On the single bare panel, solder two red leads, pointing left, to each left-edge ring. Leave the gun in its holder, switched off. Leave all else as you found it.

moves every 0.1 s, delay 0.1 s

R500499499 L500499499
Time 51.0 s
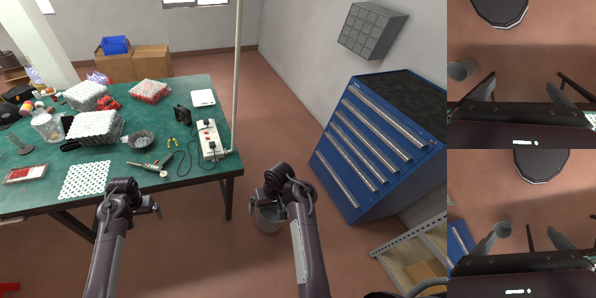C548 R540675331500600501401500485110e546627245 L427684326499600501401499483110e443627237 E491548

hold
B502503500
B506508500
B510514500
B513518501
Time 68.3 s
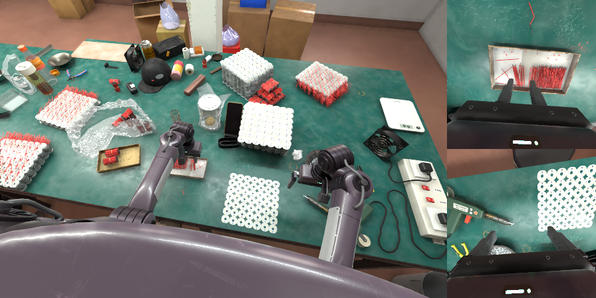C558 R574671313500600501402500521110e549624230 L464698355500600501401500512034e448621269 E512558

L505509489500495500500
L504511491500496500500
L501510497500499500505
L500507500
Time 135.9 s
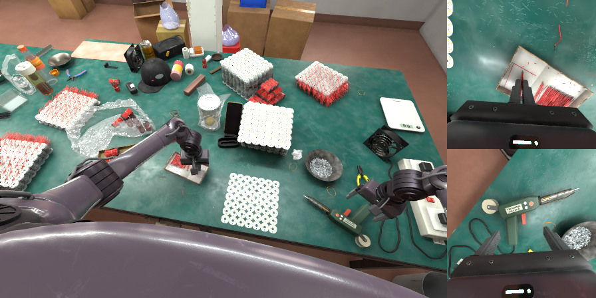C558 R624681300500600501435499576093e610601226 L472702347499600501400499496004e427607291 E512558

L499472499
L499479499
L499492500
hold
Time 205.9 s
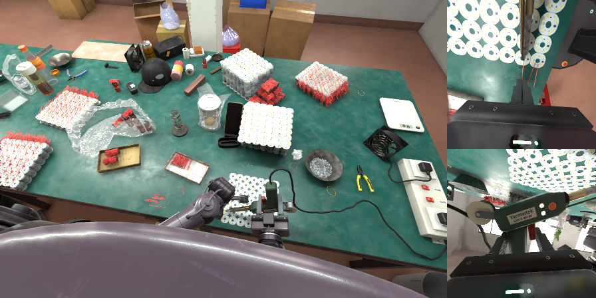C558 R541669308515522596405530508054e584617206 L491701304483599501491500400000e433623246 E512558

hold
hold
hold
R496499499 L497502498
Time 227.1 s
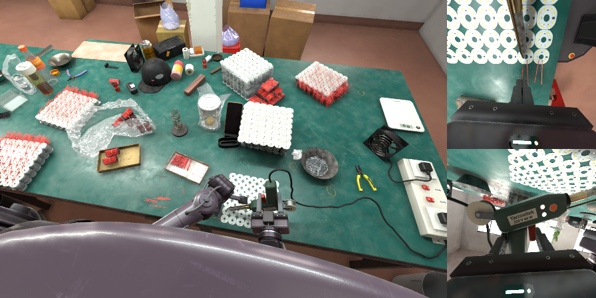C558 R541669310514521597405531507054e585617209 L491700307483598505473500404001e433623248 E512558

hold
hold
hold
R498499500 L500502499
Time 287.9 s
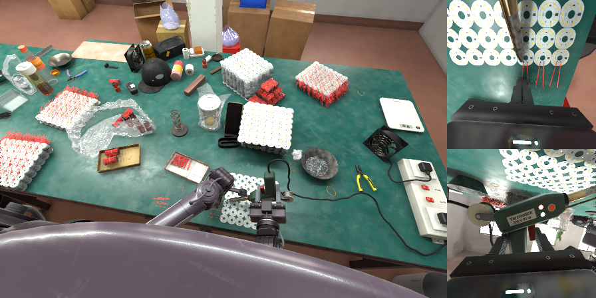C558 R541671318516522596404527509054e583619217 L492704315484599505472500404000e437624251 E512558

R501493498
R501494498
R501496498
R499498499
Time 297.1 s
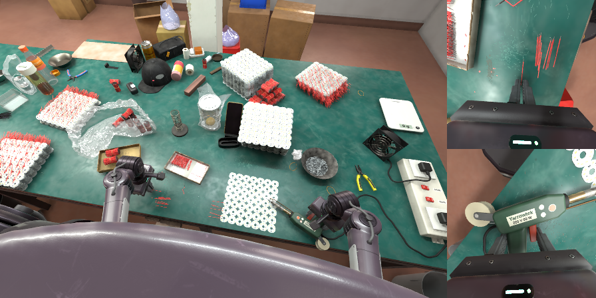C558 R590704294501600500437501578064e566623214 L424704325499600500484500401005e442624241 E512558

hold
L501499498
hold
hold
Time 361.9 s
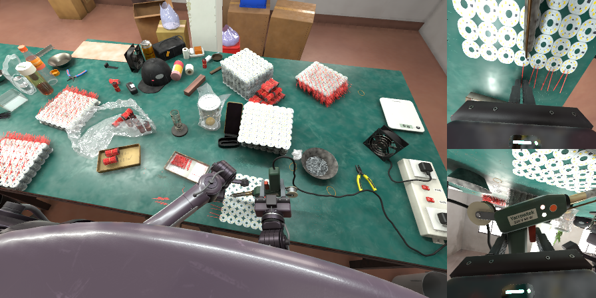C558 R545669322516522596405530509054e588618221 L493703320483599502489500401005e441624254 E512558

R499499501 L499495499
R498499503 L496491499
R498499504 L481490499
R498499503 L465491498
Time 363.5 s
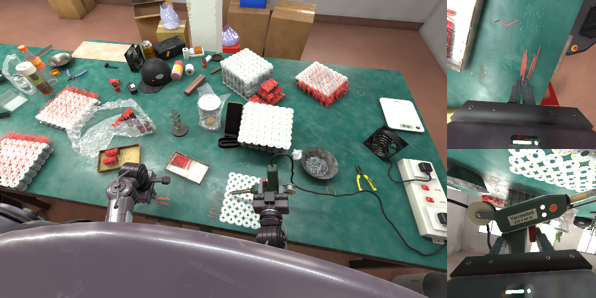C558 R544669324516522596405530509054e587618223 L428699316499600500499500400005e446623231 E512558

L491506499
L497506501
L500505501
L500502500500500500500
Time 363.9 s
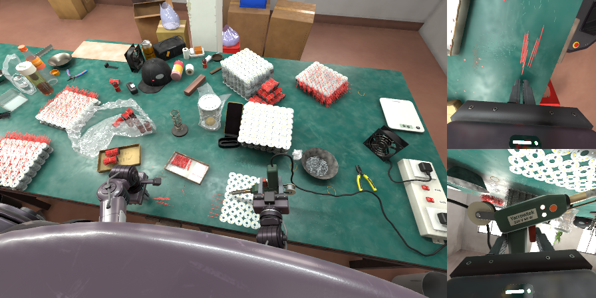C558 R544669324516522596405530509054e587618223 L422702316499600500499500400005e445623233 E512558

L500501499
hold
hold
hold
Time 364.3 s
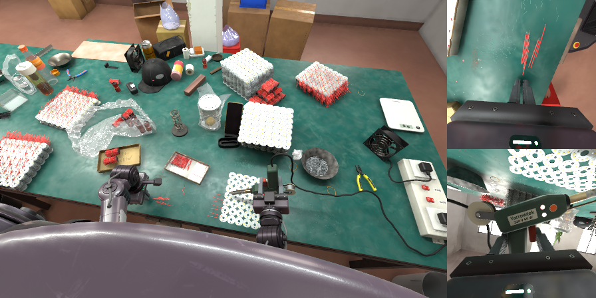C558 R544669324516522596405530509054e587618222 L422703316499600500499500400005e445623233 E512558

hold
hold
L501499499
hold
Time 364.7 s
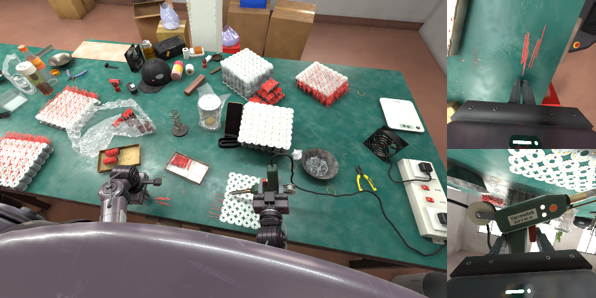C558 R544669324516522596405530509054e587618222 L422703316499600500499500400005e445623233 E512558

hold
hold
L501498498
L502497497500501500500
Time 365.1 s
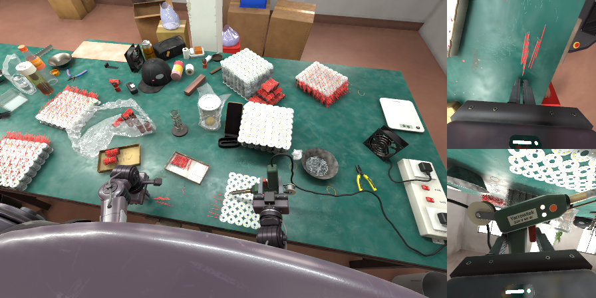C558 R544669324516522596405530509054e587618223 L423703316499600500499500400005e445623233 E512558

L505499495500505500500
L507500494500509500500
L507500494500511500500
L506501494500510500500
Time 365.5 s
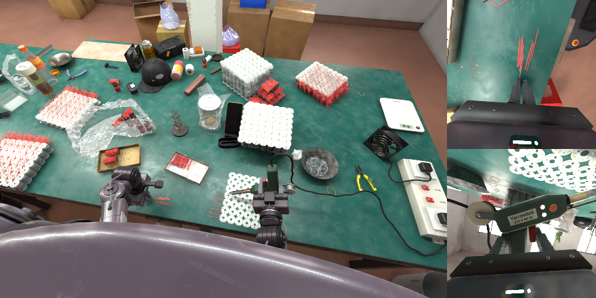C558 R544669324516522596405530509054e587618222 L425703314499600500492500400005e445623231 E512558

L504502496500506500500
L502502498
L500502498
L500501499
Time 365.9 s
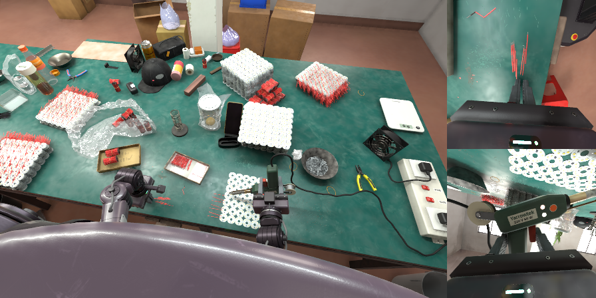C558 R544669324516522596405530509054e587618223 L426704313499600500482499402005e443622230 E512558

L501501499
L503502499
L506502499
R500499500 L508502498
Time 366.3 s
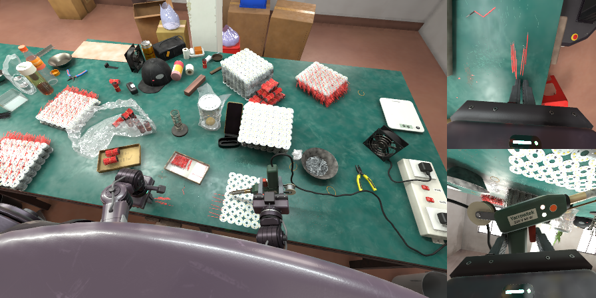C558 R544669325516522596405530509054e587618223 L426704313498600500482500402004e443622230 E512558

L509502497
L510503497
L511503496
L512503495500501499500
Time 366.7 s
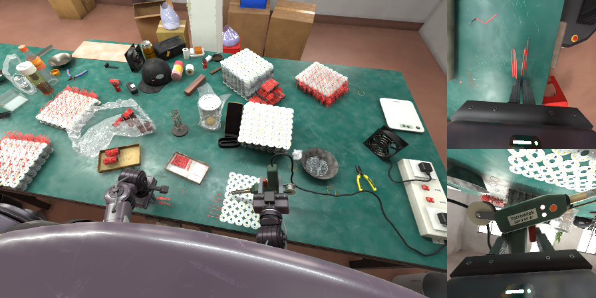C558 R544669325516522596405530509054e587618223 L429704313498600500483500401004e443622229 E512558

L510503496
L510503497
L507503497
hold
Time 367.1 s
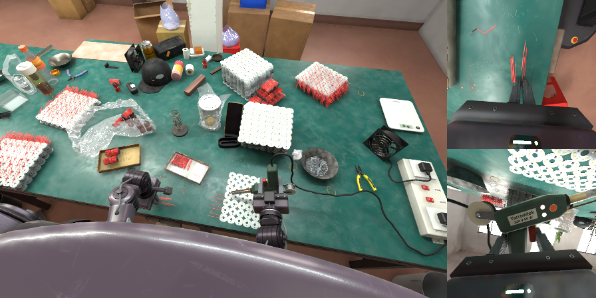C558 R544669325516522596405530509054e587618223 L433704312498600501482500402004e443622227 E512558

hold
hold
L501503498
L500503498499500500495
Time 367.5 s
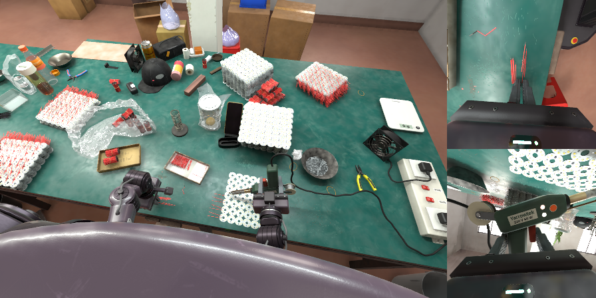C558 R544669325516522596405530509054e587618223 L433704312498600501482500402005e443622227 E512558

hold
hold
hold
hold
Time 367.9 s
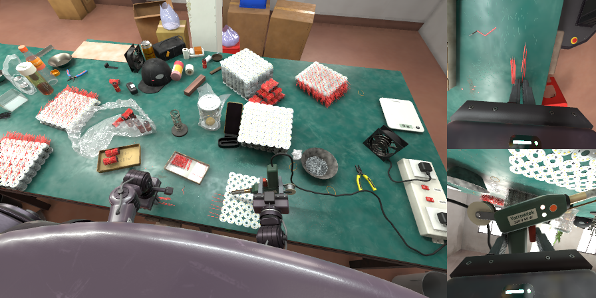C558 R544669325516522596405530509054e587618223 L433704312498600501482500402000e443622227 E512558

L500503497
hold
L500498497
L502494497
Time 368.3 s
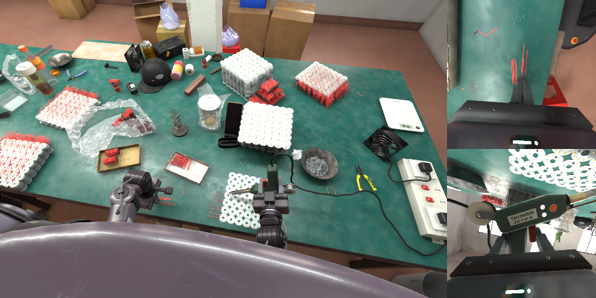C558 R544669325516522596405530509054e587618223 L433704312498600501482500402000e443622227 E512558

L514490501
L527488505500501500500
L536489510501502501500
L541493513501502503500
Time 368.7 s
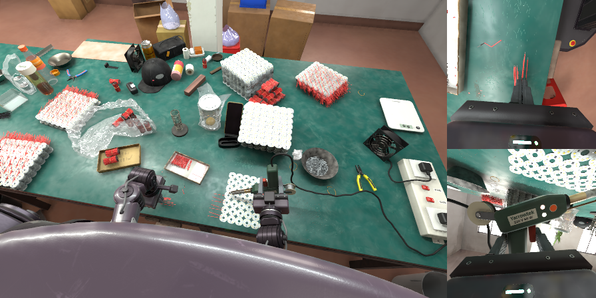C558 R544669325516522596405530509054e587618223 L440701313499600500482500402000e444621226 E512558

L543495513501502504500
L543495512501503504500
L543495512501503504500
L542497511501502503500
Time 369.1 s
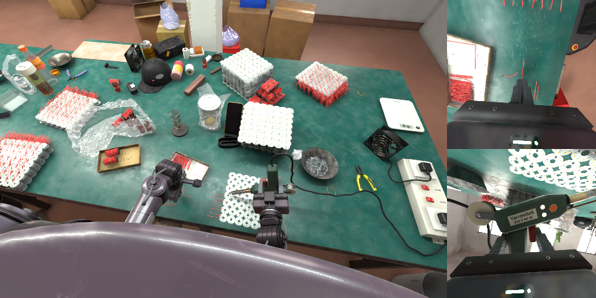C558 R544669325516522596405530509054e587618223 L458698319493600501478500402000e436622233 E512558

L542498511501502503500
L542498511501503504500
L543497512501503504500
L543498512501503503500
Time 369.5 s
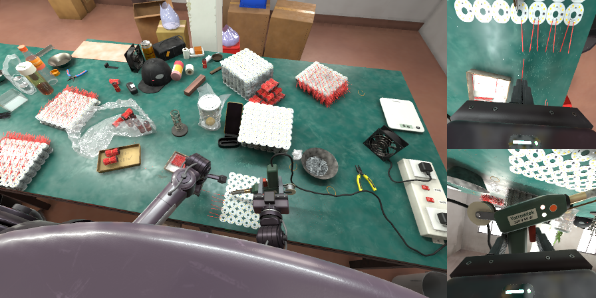C558 R544669325516522596405530509054e587618223 L477697324487599503474499403000e436624247 E512558

L533502504
L520506496501500500500
L509508493
L503507494
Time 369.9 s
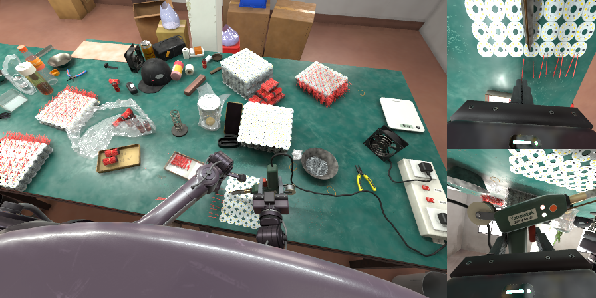C558 R543669324516522596405530509054e586618222 L491699326483598504472499404000e441624257 E512558

L501505495
L501503496
hold
hold
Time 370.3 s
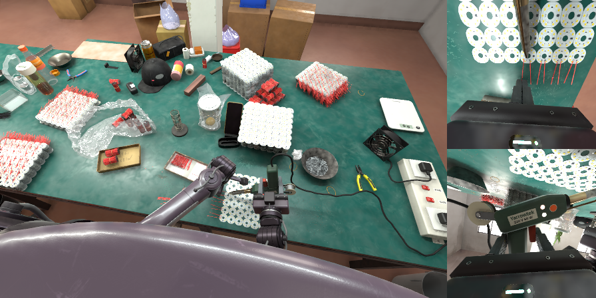C558 R544669324516522596405530509054e587618222 L493701324484599505472500404000e442624257 E512558

hold
hold
hold
L498500499
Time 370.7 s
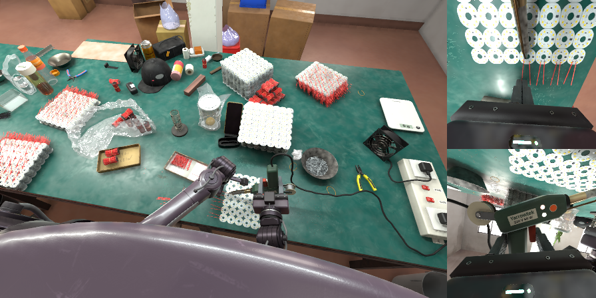C558 R544669324516522596405530509054e587618222 L493701324484599505472500404000e442624256 E512558

hold
hold
hold
L497494500
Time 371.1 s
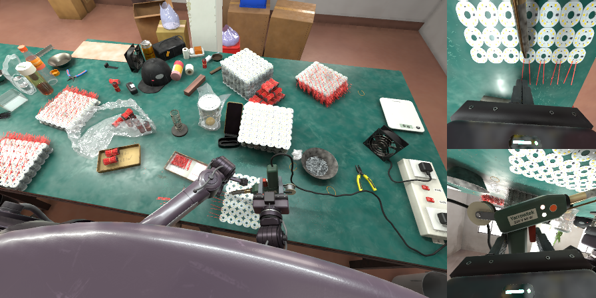C558 R544669324516522596405530509054e587618222 L493702324484599505472500404000e442624256 E512558

L492490501
L477495500500499498500
L462501498499498497500
L454502498499498497500e486500478
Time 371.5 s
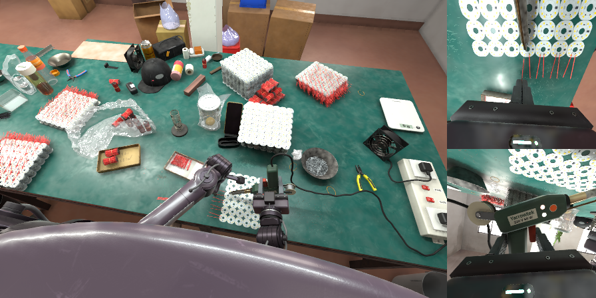C558 R543669324516522596405530509054e586618222 L488699325485599504473500404000e439624253 E512558

L453501498499498497500
L453500499499497497500
L453499499500497497500
L452501498500497497500
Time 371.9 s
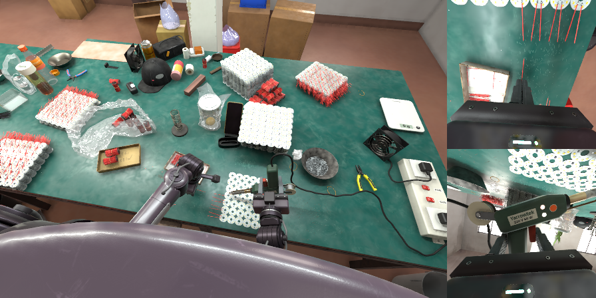C558 R544669324516522596405530509054e587618222 L467700324490599502476500403000e436624243 E512558

L451502498499497497500
L451501498499498497500
L452500498499498497500
L452500498499497497500
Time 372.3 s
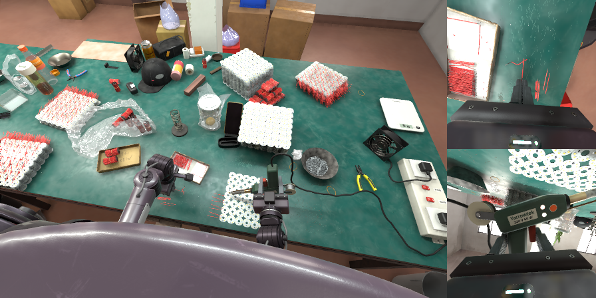C558 R544669325516522596405530509054e587618223 L445700324495600501480500402000e439623236 E512558

L455500498500497497500
L466505500e498501511
L479509503
L489508502
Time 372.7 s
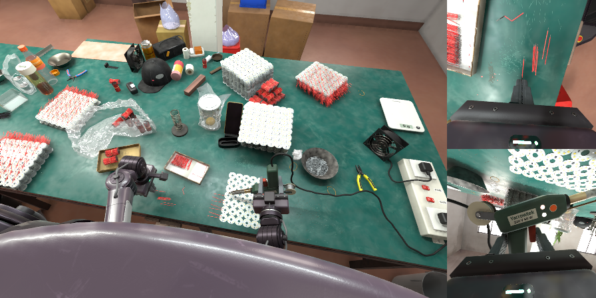C558 R544669325516522596405530509054e587618223 L427702324499600500483500401000e443624239 E512558

L497505500500500501514
L500501500500500500507
hold
hold
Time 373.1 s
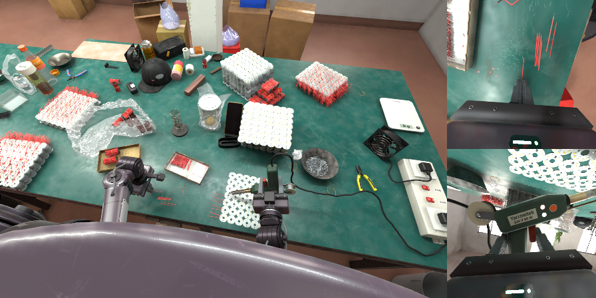C558 R544669325516522596405530509054e587618223 L424704324499600500483500401004e441624240 E512558

hold
hold
hold
hold
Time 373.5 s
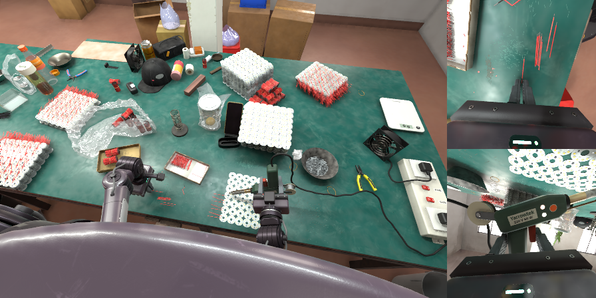C558 R544669324516522596405530509054e587618222 L424704324499600500484500401005e441624240 E512558

hold
hold
L501499499
L502499499
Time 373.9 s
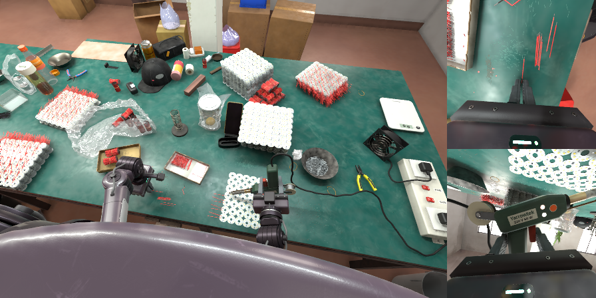C558 R544669324516522596405530509054e587618222 L424704324499600500484500401005e441624240 E512558

hold
hold
hold
L500497499
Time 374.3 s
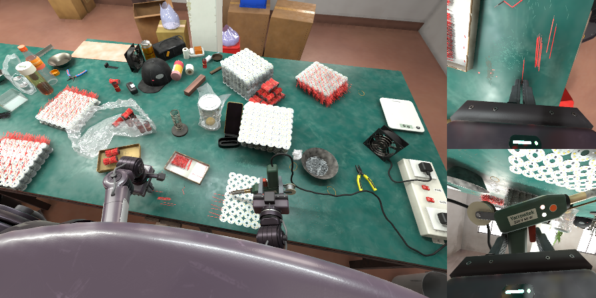C558 R544669324516522596405530509054e587618222 L425704324499600500484500401005e441624240 E512558

L501493498
L502491495
L505491490
L513495478500499500500
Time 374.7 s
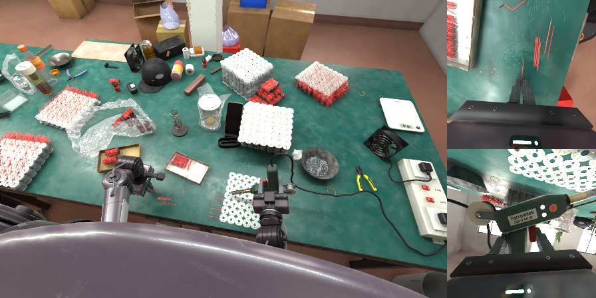C558 R544669324516522596405530509054e587618222 L425702324499600500484500401005e443624239 E512558

L519499468
L516502472500499500500
L510504483
L504505492
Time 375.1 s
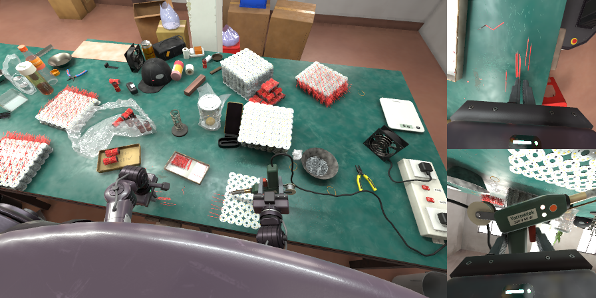C558 R544669325516522596405530509054e587618223 L431701313499600500485500401005e445622228 E512558

L501505496
L500504498
hold
hold
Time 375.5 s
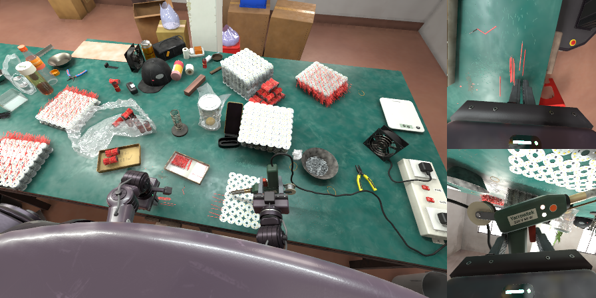C558 R544669325516522596405530509054e587618222 L433703311499600500485500401005e444621226 E512558

hold
hold
hold
hold
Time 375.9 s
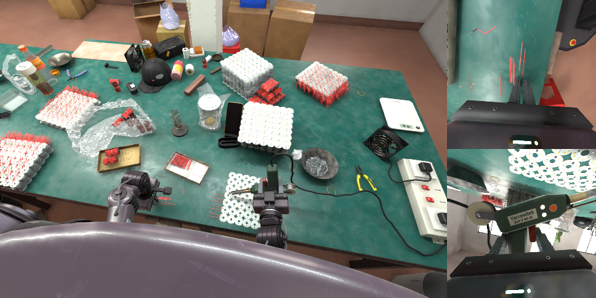C558 R544669325516522596405530509054e587618223 L432703311499600500485500401005e444621226 E512558

hold
hold
hold
hold
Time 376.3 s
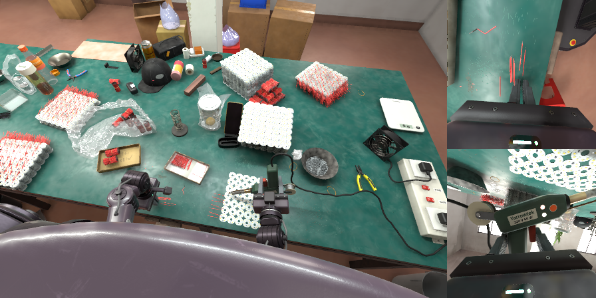C558 R544669325516522596405530509054e587618223 L432703311499600500485500401005e444622226 E512558

hold
hold
hold
hold
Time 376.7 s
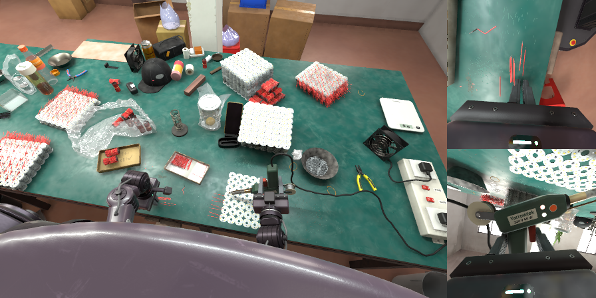C558 R544669325516522596405530509054e587618223 L432703311499600500485500401005e444622226 E512558

hold
hold
hold
hold
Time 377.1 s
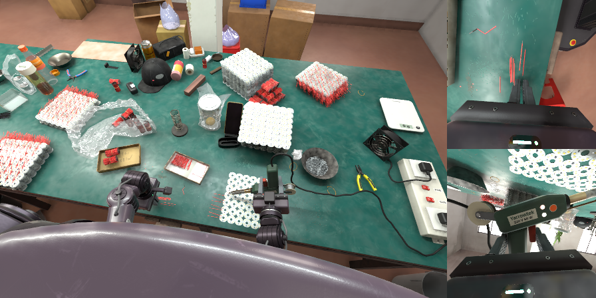C558 R544669325516522596405530509054e587618223 L432703311499600500485500401005e444622226 E512558

hold
hold
hold
hold
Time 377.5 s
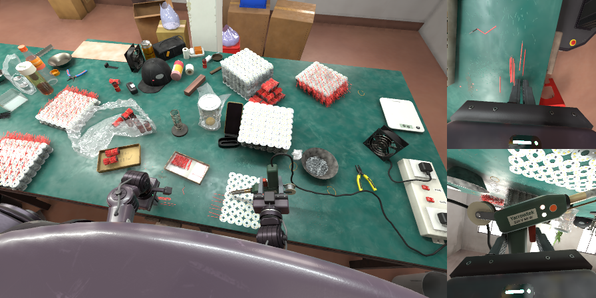C558 R544669325516522596405530509054e587618223 L432703311499600500485500401005e444622226 E512558

hold
hold
hold
hold
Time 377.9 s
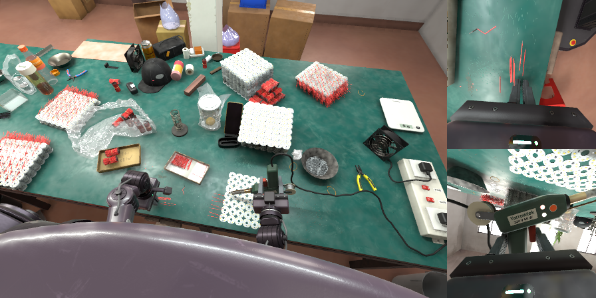C558 R544669325516522596405530509054e587618223 L432703311499600500485500401005e444622226 E512558

hold
hold
hold
hold
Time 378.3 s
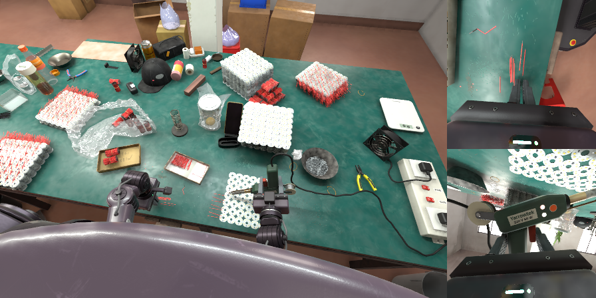C558 R544669325516522596405530509054e587618223 L432703311499600500485500401005e444622226 E512558

hold
hold
hold
hold
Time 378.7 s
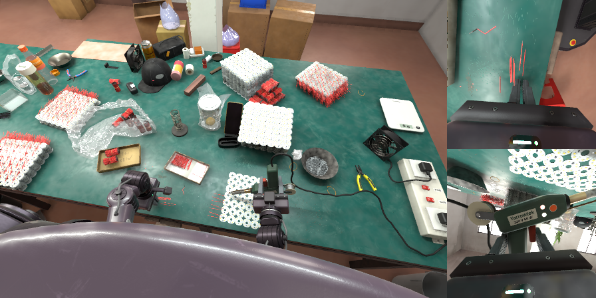C558 R544669325516522596405530509054e587618223 L432703311499600500485500401005e444622226 E512558

hold
hold
hold
hold
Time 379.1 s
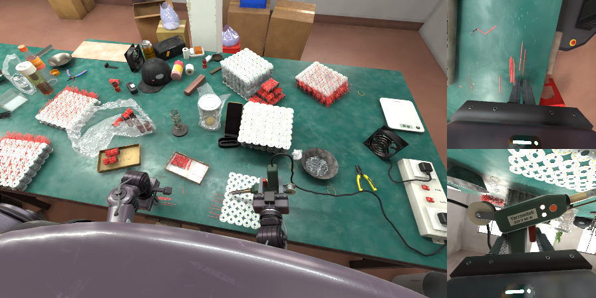C558 R544669325516522596405530509054e587618223 L432703311499600500485500401005e444622226 E512558

hold
hold
hold
hold
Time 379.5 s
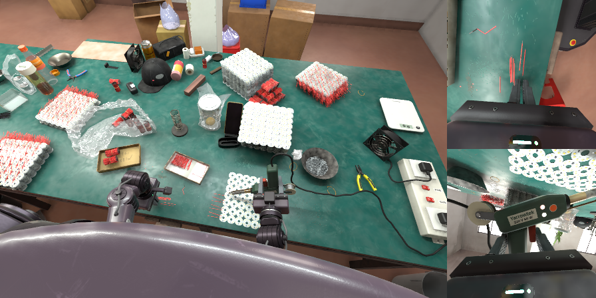C558 R544669325516522596405530509054e587618223 L432703311499600500485500401005e444622226 E512558

hold
hold
hold
L496498503
